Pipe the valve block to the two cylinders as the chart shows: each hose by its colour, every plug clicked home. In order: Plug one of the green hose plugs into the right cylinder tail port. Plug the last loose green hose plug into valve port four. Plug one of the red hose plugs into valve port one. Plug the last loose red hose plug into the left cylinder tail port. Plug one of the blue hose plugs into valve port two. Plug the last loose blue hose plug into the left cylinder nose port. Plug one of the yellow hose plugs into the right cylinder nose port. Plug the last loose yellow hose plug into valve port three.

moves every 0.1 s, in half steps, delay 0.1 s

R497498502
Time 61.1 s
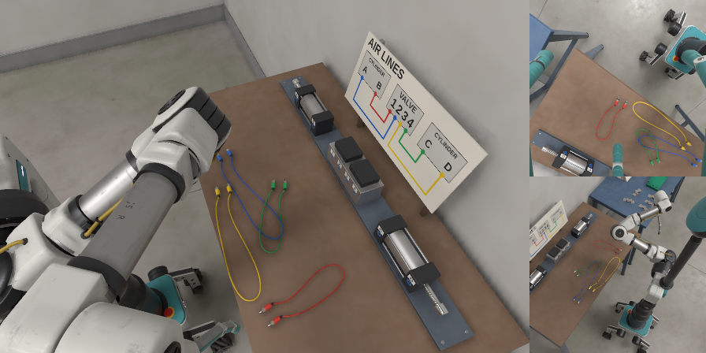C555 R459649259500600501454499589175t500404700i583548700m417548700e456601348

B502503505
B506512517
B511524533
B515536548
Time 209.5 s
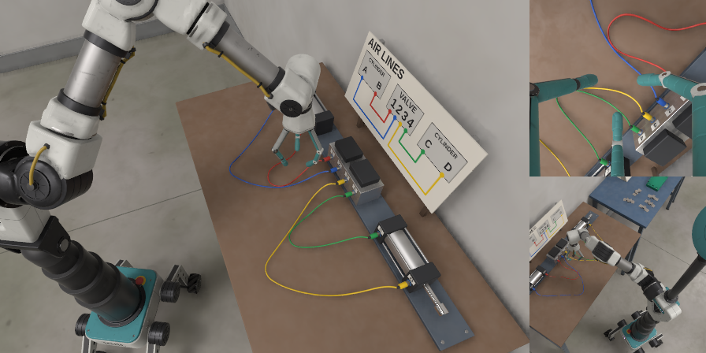C555 R505698404501600500590499544060t500464699i531518699m468518699e428572400

hold
hold
hold
hold
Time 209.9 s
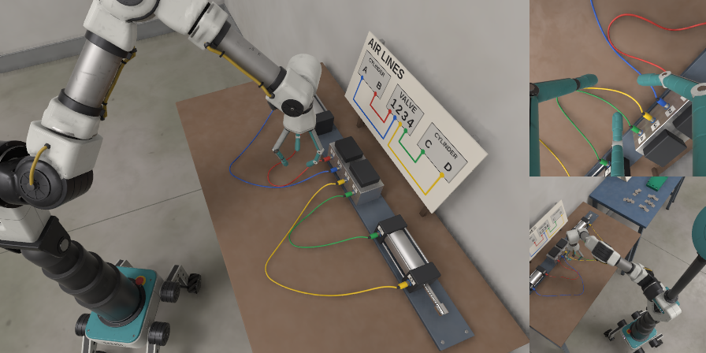C555 R506698404501600500590499544060t500463699i531518699m468518699e429572401

R496496498
hold
hold
hold
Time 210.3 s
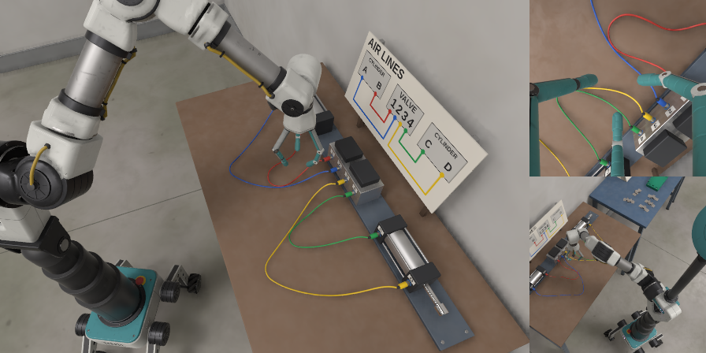C555 R506698404501600500590499544060t500463699i531518699m468518699e429572401

hold
hold
hold
hold
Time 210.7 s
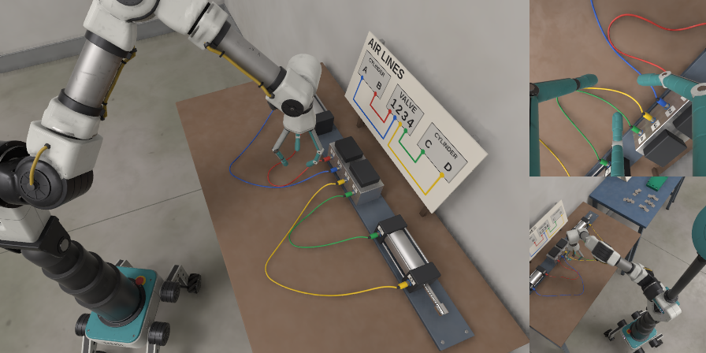C555 R506698404501600500590499544060t500463699i531518699m468518699e429572401

done
